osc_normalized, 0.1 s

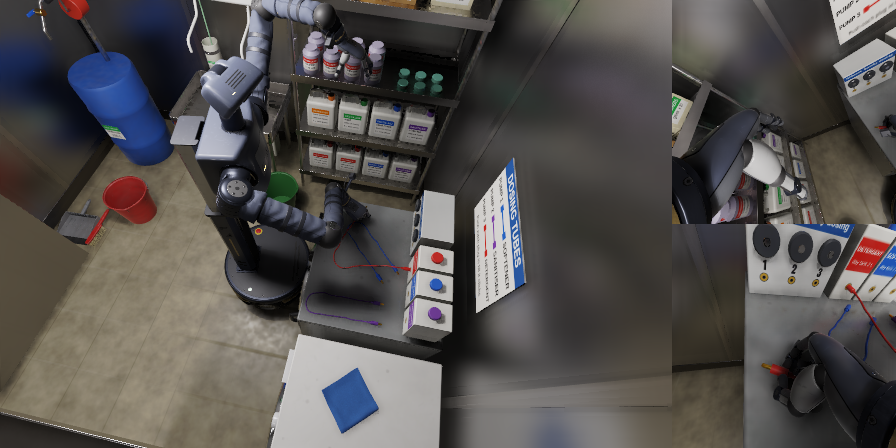R 526 -2 2, 26 31 -91, 77 -64 0, 1, tips 18 34 106, 18 58 108, 6 43 68, -9 40 60, -21 39 54. L 442 271 524, 0 0 -100, -100 0 0, 96, tips 15 12 123, 21 -106 124, 4 -106 125, -13 -107 122, -28 -104 102. Base. Camera 368 -807 1303, 2 49 -87, 100 1 4

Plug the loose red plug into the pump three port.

[0.007, -0.023, 0.071, 0.005, 0.013, -0.040, 1.00, 0.000, 0.000, 0.000, 0.000, 0.000, 0.000, 0.000, 0.000, -0.009, 0.000, 0.000, 0.000, -0.001, 0.003, -0.007, 0.000, 0.000, 0.000, 0.000, 0.000, 0.000, -1.00, 0.000, 0.000, 0.000, 0.000, 0.000, 0.000, 0.000, 0.000, 0.000, 0.000, 0.000, 0.000, 0.000, 0.000, 0.000, 0.000, 0.000, 0.000]
